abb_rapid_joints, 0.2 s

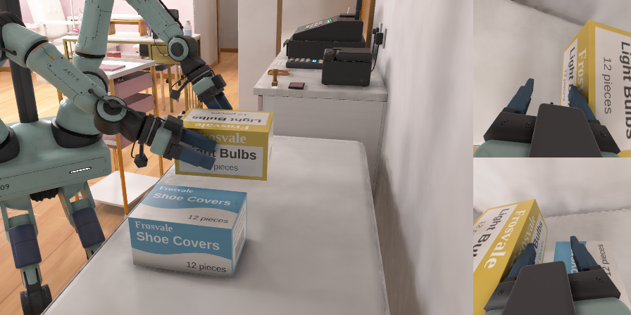R joints -44 52 -17 79 -73 -22 56, 480 274 217, 46 79 -41, 85 -53 -8, 71. L joints 69 -13 33 127 0 9 8, 291 439 218, 50 31 -81, 68 -72 15, 71. Torso joints 255. Camera 1262 -156 583, -78 50 -39, 54 84 -1
T_ROB_R: MoveAbsJ [-44.1,52.4,-16.8,79.2,-72.9,-22.3,55.7], vmax, fine, tool0;
T_ROB_R: g_MoveTo 71.1;
T_ROB_L: MoveAbsJ [68.6,-13.0,33.4,127.2,0.4,8.7,7.6], vmax, fine, tool0;
T_ROB_L: g_MoveTo 71.2;
Set_torso [255.0];

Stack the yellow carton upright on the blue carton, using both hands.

T_ROB_R: MoveAbsJ [-39.6,48.5,-18.0,80.1,-81.6,-26.5,62.0], vmax, fine, tool0;
T_ROB_R: g_MoveTo 74.0;
T_ROB_L: MoveAbsJ [83.9,-18.2,57.3,125.8,0.7,10.3,17.2], vmax, fine, tool0;
T_ROB_L: g_MoveTo 74.0;
